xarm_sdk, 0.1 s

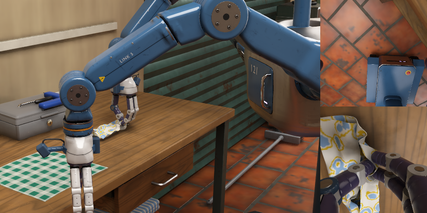R 474 -374 37, -2 1 -100, -72 70 2, 0, tips 0 -8 146, 12 5 147, -12 4 147. L 660 225 70, 0 0 -100, 0 -100 0, 126, tips 0 75 145, 12 -74 147, -12 -74 147. Camera 717 1200 567, -21 -93 -29, -98 22 1
right.set_servo_cartesian([473.7, -373.7, 36.6, 178.8, -0.5, -134.3])
right.set_gripper_position(0)
right.move_thumb(0.0, -7.7, 145.9)
right.move_index(11.5, 5.0, 146.7)
right.move_middle(-11.5, 3.7, 147.2)
left.set_servo_cartesian([659.6, 225.2, 70.3, -180.0, 0.0, 0.0])
left.set_gripper_position(850)
left.move_thumb(0.0, 75.2, 145.4)
left.move_index(11.5, -74.1, 146.5)
left.move_middle(-11.5, -74.1, 146.5)

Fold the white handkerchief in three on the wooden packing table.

right.set_servo_cartesian([470.9, -379.9, 44.2, 176.9, -0.7, -137.6])
right.set_gripper_position(3)
right.move_thumb(0.0, 1.7, 141.7)
right.move_index(11.5, -1.4, 143.5)
right.move_middle(-11.5, -3.7, 143.9)
left.set_servo_cartesian([660.2, 225.3, 70.1, -180.0, -0.1, 0.0])
